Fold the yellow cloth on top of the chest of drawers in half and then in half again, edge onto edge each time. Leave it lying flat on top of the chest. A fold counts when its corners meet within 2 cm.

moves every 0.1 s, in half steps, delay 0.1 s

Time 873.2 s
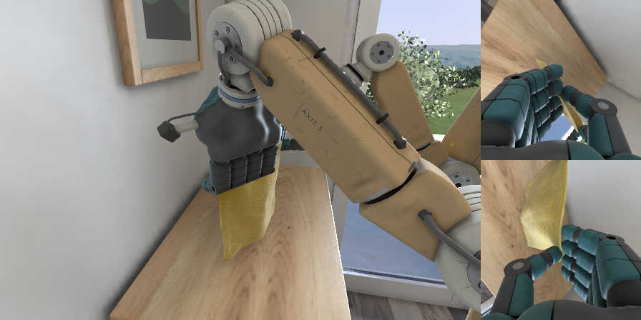C522 R526557412434574510435436541000t500489678i543512682m514512682r486512682l457512682e618574394 L494557371488585551453450573000t500514681i543493684m514493684r486493684l457493684e562548305

hold
hold
hold
hold
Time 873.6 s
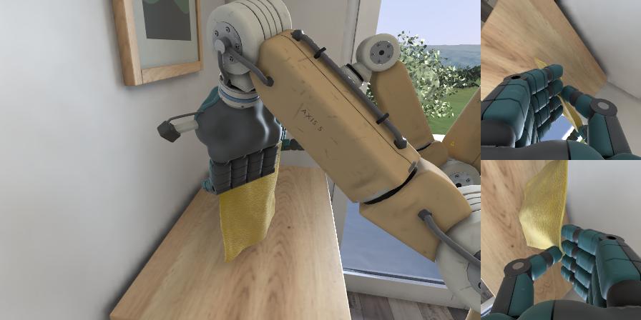C522 R526557412434574510435436541000t500489678i543512682m514512682r486512682l457512682e618574394 L494557371488585551453450573000t500514681i543493684m514493684r486493684l457493684e562548305

hold
hold
hold
hold
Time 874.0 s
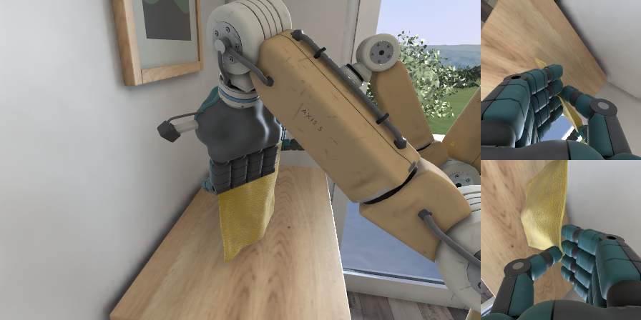C522 R526557412434574510435436541000t500489678i543512682m514512682r486512682l457512682e618574394 L494557371488585551453450573000t500514681i543493684m514493684r486493684l457493684e562548305

hold
hold
hold
hold
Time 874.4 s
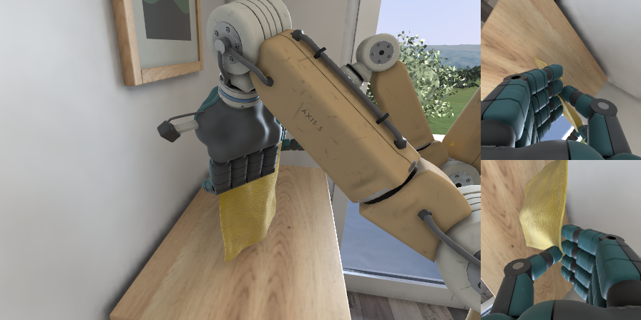C522 R526557412434574510435436541000t500489678i543512682m514512682r486512682l457512682e618574394 L494557371488585551453450573000t500514681i543493684m514493684r486493684l457493684e562548305

hold
hold
hold
hold
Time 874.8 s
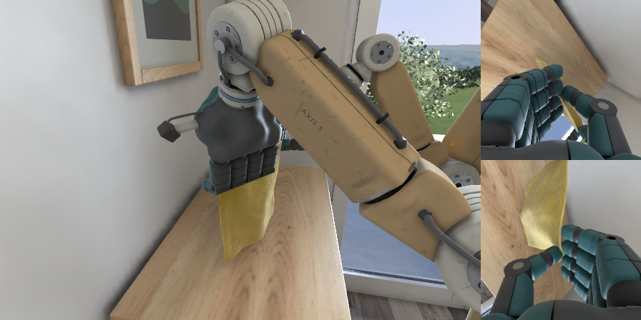C522 R526557412434574510435436541000t500489678i543512682m514512682r486512682l457512682e618574394 L494557371488585551453450573000t500514681i543493684m514493684r486493684l457493684e562548305

hold
hold
hold
hold
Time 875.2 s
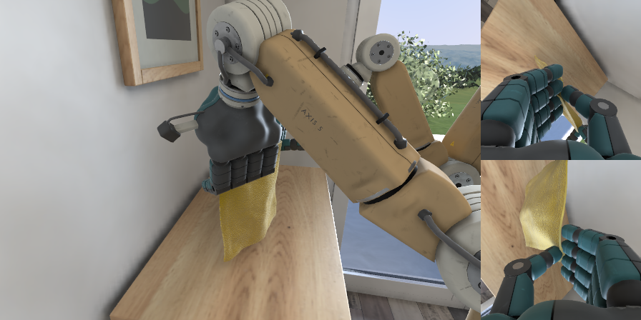C522 R526557412434574510435436541000t500489678i543512682m514512682r486512682l457512682e618574394 L494557371488585551453450573000t500514681i543493684m514493684r486493684l457493684e562548305

hold
hold
hold
hold
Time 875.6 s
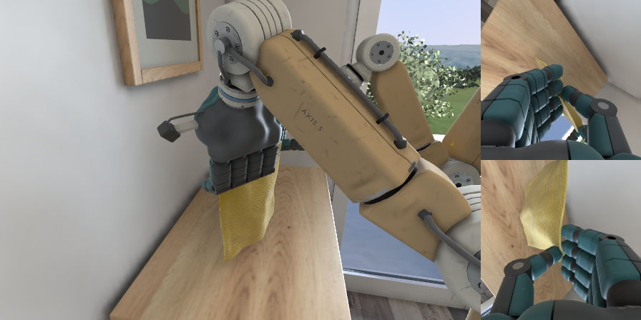C522 R526557412434574510435436541000t500489678i543512682m514512682r486512682l457512682e618574394 L494557371488585551453450573000t500514681i543493684m514493684r486493684l457493684e562548305

hold
hold
hold
hold
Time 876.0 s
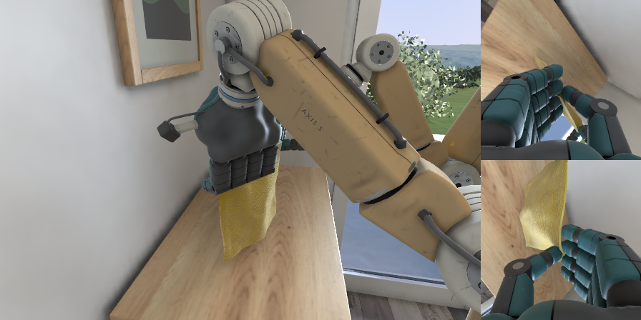C522 R526557412434574510435436541000t500489678i543512682m514512682r486512682l457512682e618574394 L494557371488585551453450573000t500514681i543493684m514493684r486493684l457493684e562548305

hold
hold
hold
hold
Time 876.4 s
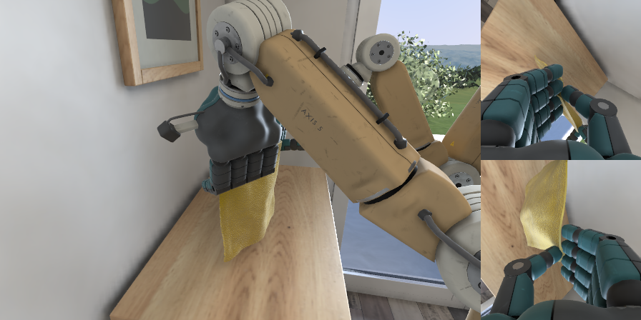C522 R526557412434574510435436541000t500489678i543512682m514512682r486512682l457512682e618574394 L494557371488585551453450573000t500514681i543493684m514493684r486493684l457493684e562548305

hold
hold
hold
hold
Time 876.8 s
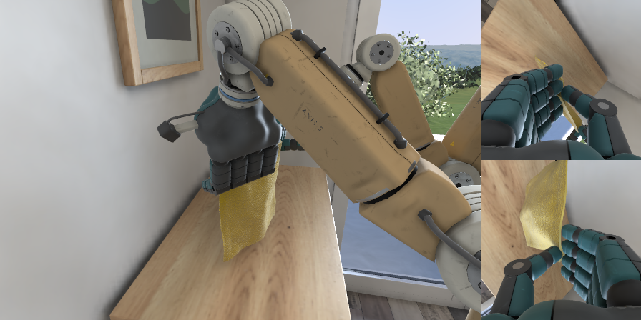C522 R526557412434574510435436541000t500489678i543512682m514512682r486512682l457512682e618574394 L494557371488585551453450573000t500514681i543493684m514493684r486493684l457493684e562548305

hold
hold
hold
hold
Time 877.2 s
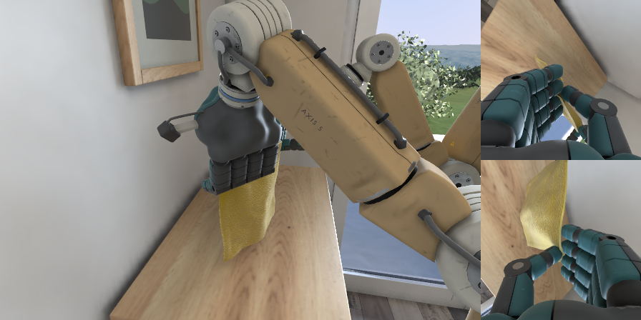C522 R526557412434574510435436541000t500489678i543512682m514512682r486512682l457512682e618574394 L494557371488585551453450573000t500514681i543493684m514493684r486493684l457493684e562548305

hold
hold
hold
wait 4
R502500500500500498500 L502500498502498500500
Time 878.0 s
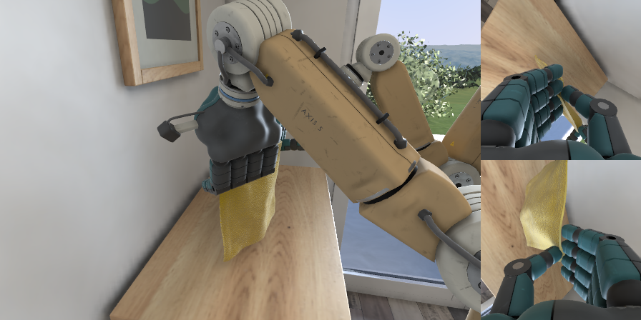C522 R526557412434574510435436541000t500489678i543512682m514512682r486512682l457512682e618574394 L494557371488585551453450573000t500514681i543493684m514493684r486493684l457493684e562548305

R502506500499502494500 L501506496
R498514502496502490500 L498514498
R495522505496502489500 L494520501
R488528514500504490500 L485526509
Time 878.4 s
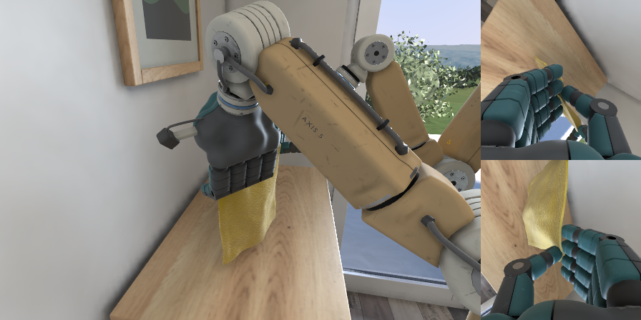C522 R526560413438577510432440543000t500489678i543512682m514512682r486512682l457512682e617573397 L493559371488585551453450572000t500514681i543493684m514493684r486493684l457493684e563549305

R481528518505506493500 L480530514500498500500
R476528516505504495500 L476530516500494500500
R476530512504502497500 L477532518500492500500
R474530517 L477530520500492502500
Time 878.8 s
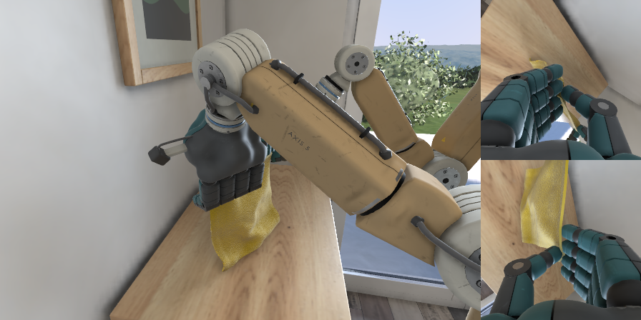C522 R521566416442581513430443544000t500489678i543512682m514512682r486512682l457512682e615573400 L489566374487585551451450571000t500514681i543493684m514493684r486493684l457493684e563549306

R475528523502502500500 L475530521500494502500
R476528524 L475528519500494502500
R474530523 L475528519500494502500
R473530521 L475528519
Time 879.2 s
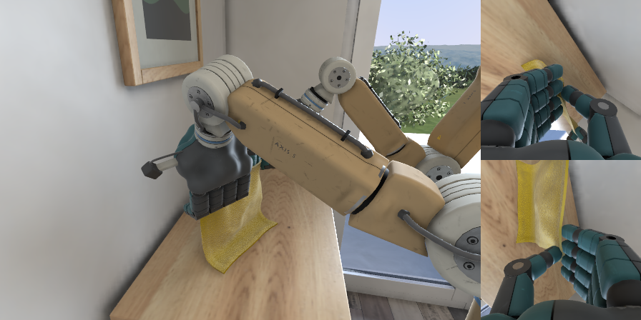C522 R515574422444581515430444544000t500489678i543512682m514512682r486512682l457512682e615572405 L482574379485585550447450569000t500514681i543493684m514493684r486493684l457493684e562546309

R473528519 L475528521
R475528521 L475526519500498502500
R475528521500500502500 L474528517
R477528518 L474528517
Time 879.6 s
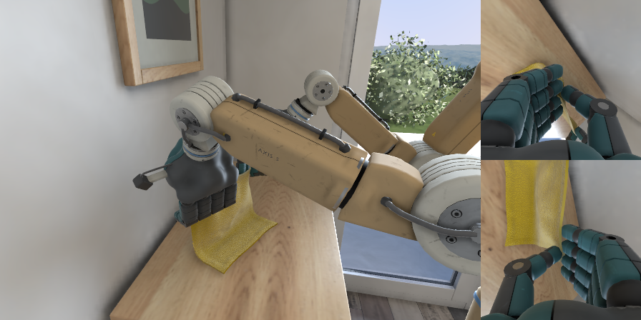C522 R508582427444581515430444544000t500489678i543512682m514512682r486512682l457512682e615572411 L476581384484585550447450568000t500514681i543493684m514493684r486493684l457493684e559542311

R478528516 L476528516
R482522513 L484522513
R485516509 L489516508
R490510504 L496508503
